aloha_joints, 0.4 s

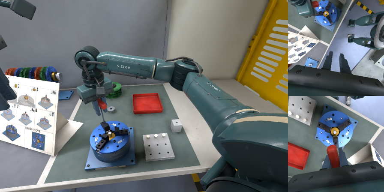R joints 87 33 -79 87 -93 100 -134, 514 -157 174, 0 0 -100, -12 99 0, 17. L joints 132 17 -99 87 -51 96 -37, 398 31 380, 0 0 -100, -96 27 0, 22. Torso joints 418. Base. Head -37 34. Camera 100 -53 514, 66 -50 -57, -60 -80 0
[2.304, 0.302, -1.730, 1.523, -0.882, 1.679, -0.639, 0.20, 1.523, 0.575, -1.375, 1.512, -1.623, 1.741, -2.334, 0.16, 0.418, 0.000, 0.000, 0.000, -0.648, 0.602]

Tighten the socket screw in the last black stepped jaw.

[2.299, 0.305, -1.734, 1.536, -0.886, 1.669, -0.634, 0.20, 1.513, 0.583, -1.389, 1.521, -1.629, 1.716, -2.656, 0.00, 0.422, 0.000, 0.000, 0.000, -0.647, 0.602]
